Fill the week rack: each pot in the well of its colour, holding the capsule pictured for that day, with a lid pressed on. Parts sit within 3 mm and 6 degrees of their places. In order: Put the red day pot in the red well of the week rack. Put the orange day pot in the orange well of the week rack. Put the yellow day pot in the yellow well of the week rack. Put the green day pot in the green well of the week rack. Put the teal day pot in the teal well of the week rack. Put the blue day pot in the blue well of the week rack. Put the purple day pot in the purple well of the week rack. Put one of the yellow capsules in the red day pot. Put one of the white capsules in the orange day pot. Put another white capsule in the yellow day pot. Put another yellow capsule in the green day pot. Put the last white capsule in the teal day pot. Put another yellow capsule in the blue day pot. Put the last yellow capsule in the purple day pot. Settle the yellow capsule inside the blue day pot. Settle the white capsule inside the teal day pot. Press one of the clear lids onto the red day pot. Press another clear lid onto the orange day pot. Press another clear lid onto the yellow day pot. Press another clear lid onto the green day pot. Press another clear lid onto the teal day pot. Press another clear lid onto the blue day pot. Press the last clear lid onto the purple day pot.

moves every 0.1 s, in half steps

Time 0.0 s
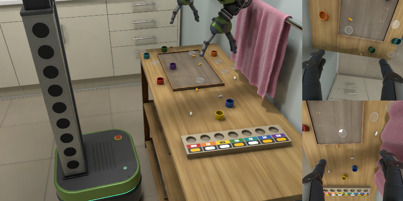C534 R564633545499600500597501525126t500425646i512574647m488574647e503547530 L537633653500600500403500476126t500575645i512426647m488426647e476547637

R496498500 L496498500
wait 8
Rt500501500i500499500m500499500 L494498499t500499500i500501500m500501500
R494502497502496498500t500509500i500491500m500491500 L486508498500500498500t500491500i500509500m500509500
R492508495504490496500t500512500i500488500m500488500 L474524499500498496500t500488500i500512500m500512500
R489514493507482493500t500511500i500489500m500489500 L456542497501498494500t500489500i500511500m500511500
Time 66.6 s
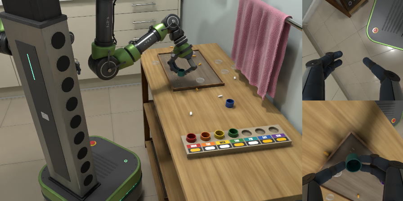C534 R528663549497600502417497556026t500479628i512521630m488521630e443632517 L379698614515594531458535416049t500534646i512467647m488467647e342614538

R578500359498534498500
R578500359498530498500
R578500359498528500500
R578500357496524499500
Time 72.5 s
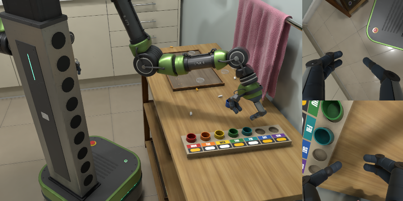C534 R581670479499600503434497575045t500468629i512531630m488531631e489628515 L380698614515594531458535416049t500534646i512467647m488467647e342614538

R506494637500490500500
R494496635498492500500
R476496620
R459498601500496502500
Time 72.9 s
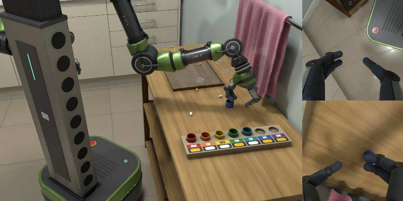C534 R581669496499600502431498572045t500468629i512531630m488531631e486629521 L380698614515594531458534416049t500534646i512467647m488467647e341614538

R454498571500498502500
R457498550
R473498528
hold
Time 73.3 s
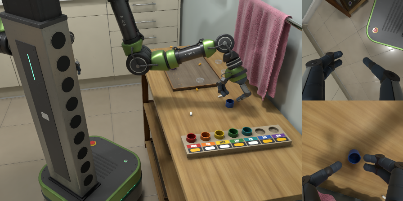C534 R575669506498600502430498572045t500468629i512531630m488531631e480631524 L380698614515594531458535416049t500534646i512467647m488467647e341614538

hold
hold
R498500502
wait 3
R498512500
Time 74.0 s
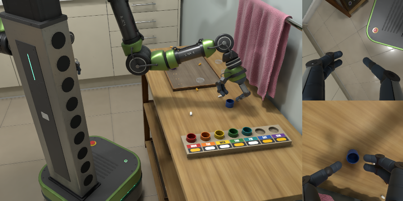C534 R574669507498600502430497572045t500468629i512531630m488531631e479631524 L380698614515594531458534416049t500534646i512467647m488467647e342614538

R498526498
R496536497
R496536499
R496530499
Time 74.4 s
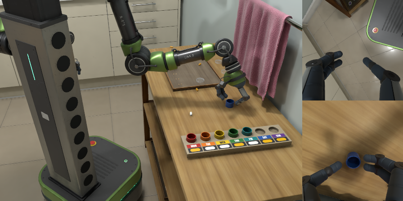C534 R574674506498600502430497571045t500468629i512531630m488531631e478631524 L380698614515594531458534416049t500534646i512467647m488467647e342614538

R498520502
R500512500
hold
hold
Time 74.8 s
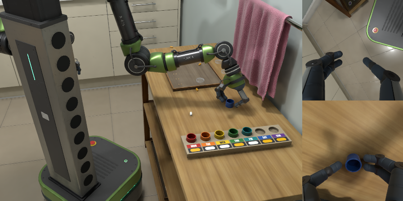C534 R574677506498600502430497572045t500468629i512531630m488531631e478631524 L380698614515594531458534416049t500534646i512467647m488467647e342614538

Rt500504500i500496500m500496500
Rt500505500i500495500m500495500
R498498502t500505500i500495500m500495500
Rt500505500i500495500m500495500
Rt500505500i500495500m500495500
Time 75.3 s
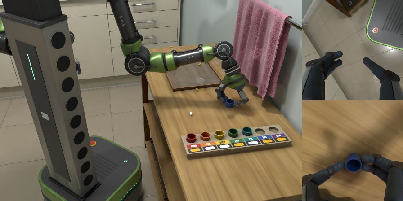C534 R574677506498600502430497572036t500473629i512526630m488526631e478631524 L380698614515594531458534416049t500534646i512467647m488467647e342614538

Rt500505500i500495500m500495500
Rt500505500i500495500m500495500
Rt500499500i500495500m500499500
Rt500502499i500499499m500499499
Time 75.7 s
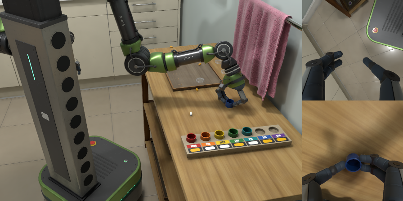C534 R574677507498600502430497572027t500477630i512521631m488522631e478631524 L380698614515594531458534416049t500534646i512467647m488467647e342614538

Rt500504498i500499499m500498499
Rt500507496i500498498m500496498
Rt500506497
Ri500496499
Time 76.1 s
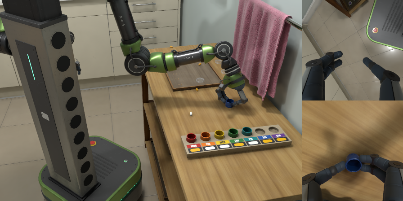C534 R574677507498600502430497572026t500479629i512521630m488522631e478631524 L380698614515594531458534416049t500534646i512467647m488467647e342614538

R498492500m500495498
R498486500
R500476498i500496498
R501468494
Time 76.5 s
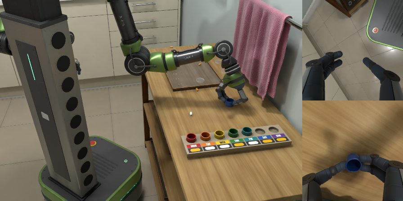C534 R574675507498600502430497572026t500479628i512521630m488522631e478631524 L380698614515594531458534416049t500534646i512467647m488467647e342614538

R507462481
R512458461500502500500
R523460433500506500500
R532464406500508500500
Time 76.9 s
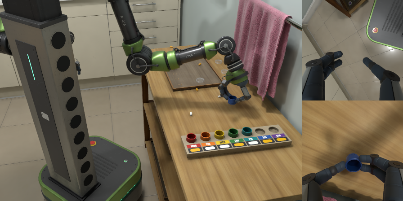C534 R576670502498600502431497572026t500479628i512521630m488522630e481631523 L380698614515594531458534416049t500534646i512467647m488467647e342614538

R540474381500510500500
R546482366500510500500
R548490354498510500500
R551494352498508500500
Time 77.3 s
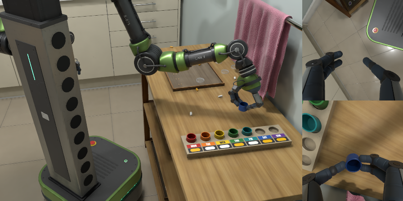C534 R583667483498600502435497576026t500479628i512521630m488522630e491627517 L380698614515594531458535416049t500534646i512467647m488467647e342614538

R545496361498506498500
R538498377498506498500
R530498404
R522498429
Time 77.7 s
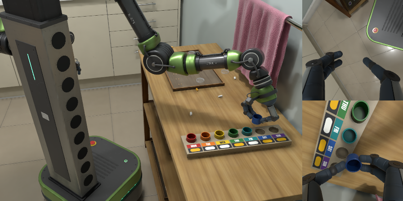C534 R589667463498600502437497578026t500479628i512521630m488522630e500622508 L380698613515594531458535416049t500534646i512467647m488467647e342614538

R513498458
hold
R501498492
hold
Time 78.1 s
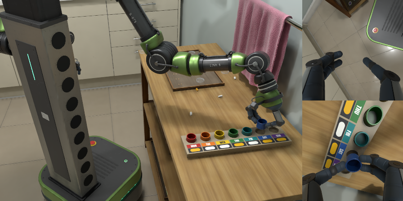C534 R591667458499600502437498578026t500479628i512521630m488522630e503620506 L380698613515594531458535416049t500534646i512467647m488467647e342614538

hold
hold
R498512500504500501500
R500522500508500501500
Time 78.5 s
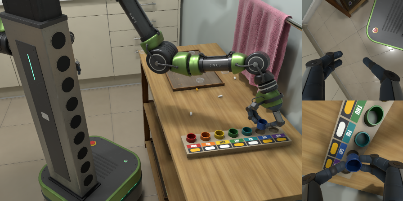C534 R591667458499600502437497578026t500479628i512521630m488522630e503620506 L380698614515594531458535416049t500534646i512467647m488467647e342614538

R500530500510500502500
R500530500
R498526502t500504499
R498522502
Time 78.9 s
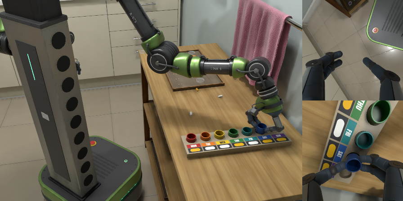C534 R592672458498600506437494578026t500478629i512521630m488521630e504619504 L380698613515594531458535416049t500534646i512467647m488467647e342614538

R498518502
R498514500t500503499i500497499m500496498
Rt500501500i500499500m500499500
Rt500499500i500501500m500501500
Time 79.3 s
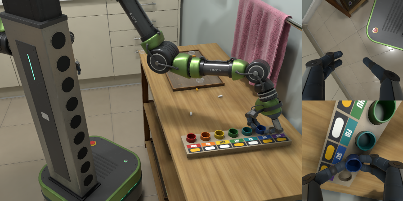C534 R592674458498600506437494578026t500478629i512522630m488522631e503619504 L380698614515594531458535416049t500534646i512467647m488467647e342614538

Rt500498500i500502500m500502500
Rt500496500i500503500m500503500
Rt500495501i500504500m500504500
Rt500489501i500508500m500508500
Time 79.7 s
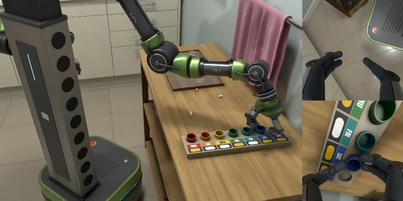C534 R592674458498600506437494578033t500476628i512525631m488526631e503619504 L380698614515594531458535416049t500534646i512467647m488467647e342614538

Rt500488502m500506500
R498502502t500489502i500504500
Rt500491502
hold
hold
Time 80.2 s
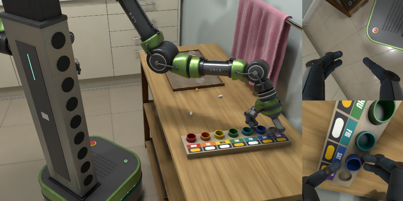C534 R591674458498600506437495578048t500466629i512531631m488531631e503619505 L379698614515594531458535416049t500534646i512467647m488467647e342614538

R498502502
hold
Rt500497502
Rt500498502
hold
Rt500499502
hold
R498502502t500500502
R498496502
R497488504t500500501
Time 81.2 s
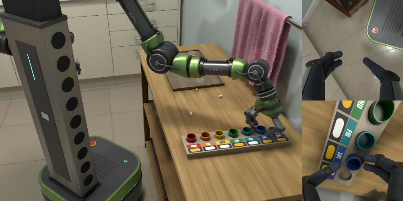C534 R591673458498600506437495578048t500466631i512531631m488531631e503619505 L380698613515594531458535416049t500534646i512467647m488467647e342614538

R494474511
R488462522500502502500t500501500
R474460548500504502500t500502499
R457470576
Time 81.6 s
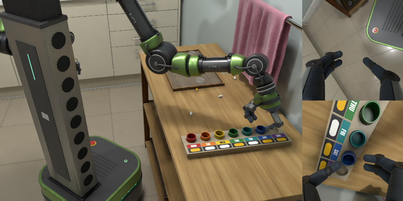C534 R590669460498600506438494578047t500467631i512531631m488531631e502620506 L380698613515594531458535416049t500534646i512467647m488467647e342614538

R443484602500504500500t500501499
R434492619498504500500
R428496630
R425496634
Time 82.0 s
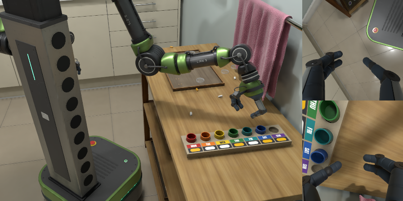C534 R580667479498600505440495580046t500468630i512531631m488531631e491627515 L380698614515594531458534416049t500534646i512467647m488467647e342614538

R423496635
R423496635500500502500
R423496635500498502500
R425498636500494502500
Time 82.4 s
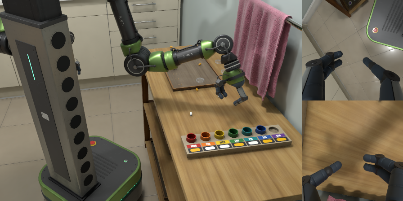C534 R569667500498600504440496580046t500468630i512531631m488531631e478631522 L380698614515594531458535416049t500534646i512467647m488467647e341614538

R425498636500492500500
R423500633500490500500
R423500633500488500500
R423500633500486500500
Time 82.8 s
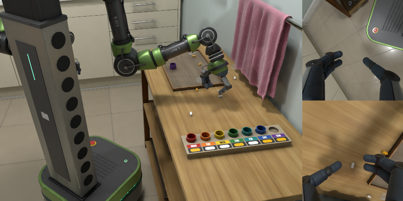C534 R557667520498600503435497576046t500468630i512531631m488531631e466633526 L380698614515594531458534416049t500534646i512467647m488467647e341614538

R425500634500484500500
R425500634500482500500
R425500634502480500500
R427500636502478500500
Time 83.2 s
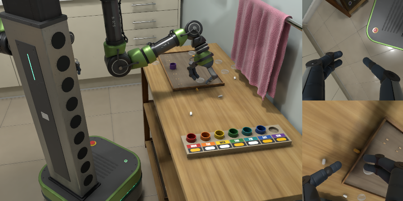C534 R548667538499600502430498571046t500468630i512531631m488531631e457634525 L380698614515594531458534416049t500534646i512467647m488467647e341614538

R427502636502476500500
R427502638500476500500
R425502638500474502500
R425502638500474502500
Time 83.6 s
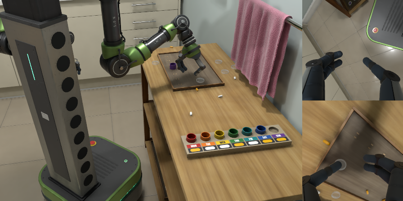C534 R535667561499600501420498560046t500468630i512531631m488531631e454634523 L379698614515594531458534416049t500534646i512467647m488467647e341614538

R425500638502472502500
R427500636502474500500
R433500627502476500500
R439500612502480500500
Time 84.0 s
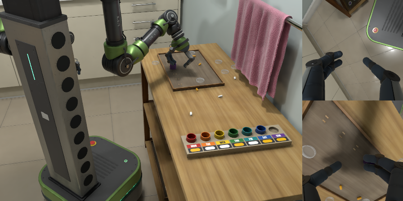C534 R524667581499600501413499549046t500468630i512531631m488531631e457634525 L379698614515594531458534416049t500534646i512467647m488467647e341614538

R453500590502484502500
R465498565502488502500
R477498539
R489498520
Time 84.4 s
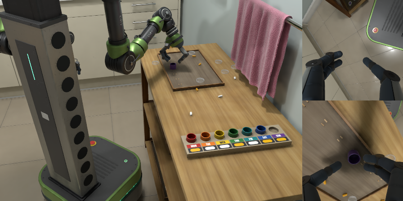C534 R519667591498600501410498544046t500468630i512531631m488531631e460634528 L379698614515594531458534416049t500534646i512467647m488467647e341614538

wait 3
R500500500
hold
hold
R500500498
hold
hold
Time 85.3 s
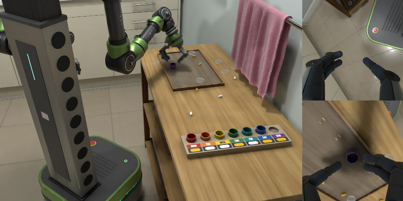C534 R519667592498600501410497544046t500468630i512531631m488531631e460634529 L379698614515594531458534416049t500534646i512467647m488467647e342614538

R500514498
R500528498
R500538498
R500538498
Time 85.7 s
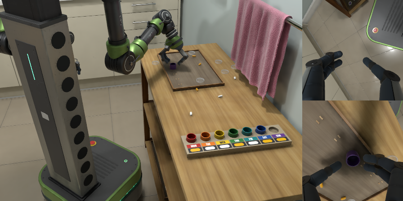C534 R519671592498600501410497544046t500468630i512531631m488531631e459634528 L379698614515594531458534416049t500534646i512467647m488467647e342614538

R500530500
R500522500
R500514500
hold
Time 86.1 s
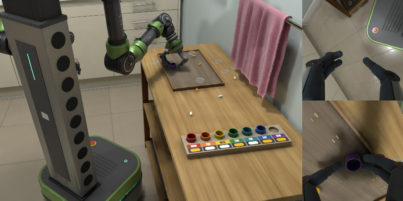C534 R519675592498600501410497544046t500468630i512531631m488531631e459634527 L379698614515594531458534416049t500534646i512467647m488467647e342614538

hold
Rt500505500i500496500m500496500
Ri500495500m500495500
Rt500506500i500495500m500495500
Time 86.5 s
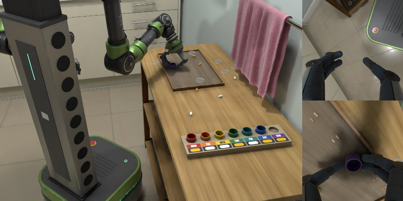C534 R519675592498600501410497544038t500472630i512527631m488527631e459634527 L379698614515594531458534416049t500534646i512467647m488467647e342614538

Rt500506500i500495500m500495500
Rt500506500i500495500m500495500
Rt500505500i500495500m500495500
Ri500495500m500495500
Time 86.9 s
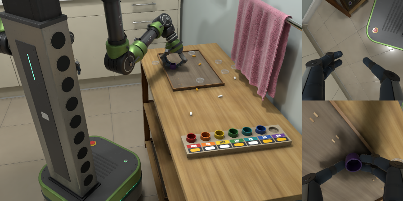C534 R519675592498600501410497544028t500477630i512523631m488522631e459634527 L379698614515594531458534416049t500534646i512467647m488467647e342614538

Rt500500499i500501500m500495500
Rt500503498i500499499m500499499
Rt500506497i500497498m500498498
R500498500m500499498
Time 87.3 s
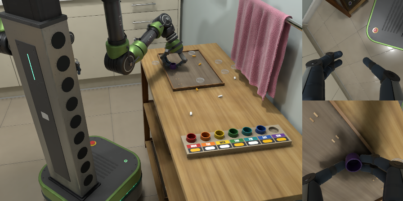C534 R519675592498600501410497544027t500478629i512523631m488521631e459634527 L379698614515594531458534416049t500534646i512467647m488467647e342614538

R500492500m500498499
R500486498i500496499
R501476496t500504499
R502470490
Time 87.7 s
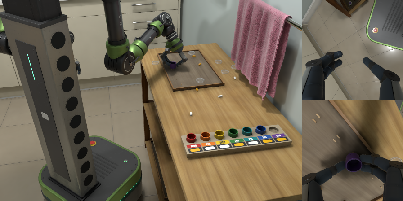C534 R519673591498600501410497543027t500479629i512523631m488522630e459634527 L379698614515594531458534416049t500534646i512467647m488467647e342614538

R506466475500502500500
R511466455500506500500
R518466430498510500500
R526470405498514500500
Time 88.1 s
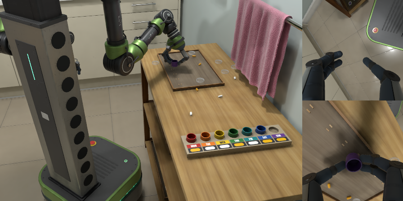C534 R521668586498600502411497546027t500478630i512523631m488522630e458634526 L380698614515594531458534416049t500534646i512467647m488467647e342614538

R537476383498520500500
R550482370500526500500
R561488364500530500500t500504498m500497499
R571490364498530500500t500505498i500495498m500496499
